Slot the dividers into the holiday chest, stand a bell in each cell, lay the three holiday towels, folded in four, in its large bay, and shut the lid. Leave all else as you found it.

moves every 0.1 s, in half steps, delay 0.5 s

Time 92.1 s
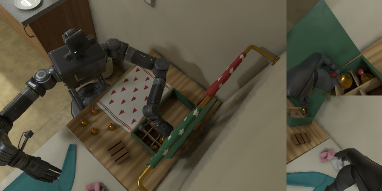C565 R407745265499600501591501458096t515488623i521606624m504606625r487607622l472604602e338742313 L556784313516598486426521564004t515464624i523447625m505445625r490457556l478458551e547749415

L501510501
L500508503
L500510503
L501510504
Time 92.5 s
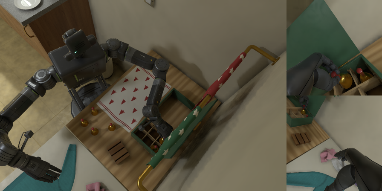C565 R408745265499600501591502458096t515488623i521606624m504606625r487607622l472604602e338742313 L556786313516598486426521564004t515464624i523447625m505445625r490457556l478458551e547750415

L500510503
L500508503t499490497i499505498m501506497
L500508503
L500508503
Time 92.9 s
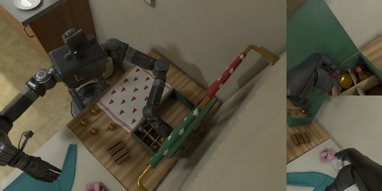C565 R408745265499600501591502458096t515488623i521606624m504606625r487607622l472604602e338742313 L556789313516598486426521564004t515464624i523447625m505445625r490457556l478458551e547751415

L500510503
L500510503
L500508503
L500508503
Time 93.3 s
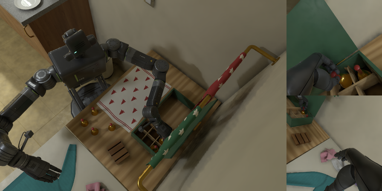C565 R408745265499600501591502458096t515488623i521606624m504606625r487607622l472604602e338742313 L556791313516598486426521564004t515465624i524447625m506444625r490457556l478458551e547753415

L500508503
L500510503
L500510503
L500510503e500500500
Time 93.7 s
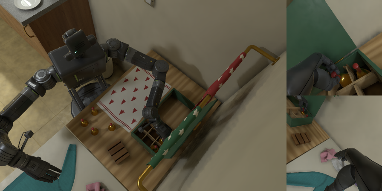C565 R408745265499600501591502458096t515488623i521606624m504606625r487607622l472604602e338742313 L556794313516598486426521564004t515465624i524448625m507444625r490457556l478458551e547754415

L500508503e500498500
L500508503
L500506503
L501506501
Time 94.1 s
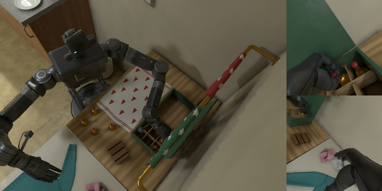C565 R408745265499600501591502458096t515488623i521606624m504606625r487607622l472604602e338742313 L556796313516598486426521564004t515465624i524448625m507444625r490457556l478458551e547755415

L501504501
L500508503
L500498503
hold
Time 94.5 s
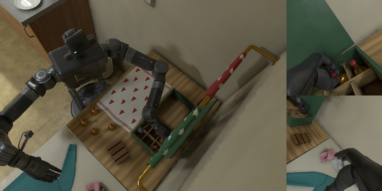C565 R408745265499600501591501458096t515488623i521606624m504606625r487607622l472604602e338742313 L556798313516598486426521564004t515465624i524448625m507444625r490457556l478458551e547755415

hold
hold
Lt501489496
hold
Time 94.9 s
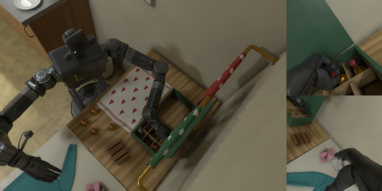C565 R407745265499600501591501458096t515488623i521606624m504606625r487607622l472604602e338742313 L556798313516598485426522564004t515464624i524447625m507444625r490457556l478458551e546755415

Lt500492498i499503499m499505498
L500498503t500497499i500501499m500502499
L499498504t500501500i500499500m500499500
L499500504t500502500i500499500m501498500
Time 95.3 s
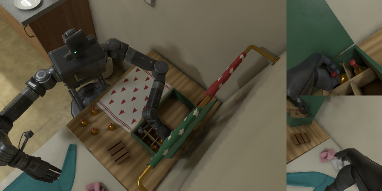C565 R408745265499600501591502458096t515488623i521606624m504606625r487607622l472604602e338742313 L556798313516598486426521564004t515464624i524447625m507444625r490457556l478458551e547755415

L499500504t500502500i500498500m500498500
L499500504t500503500i500498500m500498500
Lt500503500i500497500m500497500
Lt500502500i500497500
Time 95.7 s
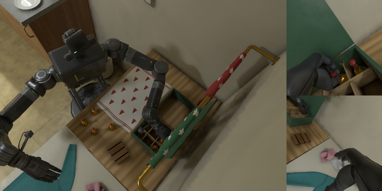C565 R408745265499600501591502458096t515488623i521606624m504606625r487607622l472604602e338742313 L556798313516598486426521564005t515465624i524446625m507443625r490457556l478458551e547755415

Lt500499500
Lt500499500
hold
Li500501500
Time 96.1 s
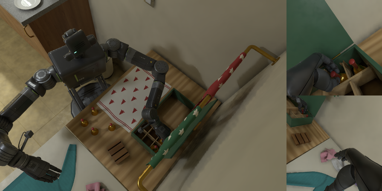C565 R408745265499600501591502458096t515488623i521606624m504606625r487607622l472604602e338742313 L555799314516598486426521564011t515468624i524443625m507440625r490457556l478458551e547756415

hold
hold
hold
hold
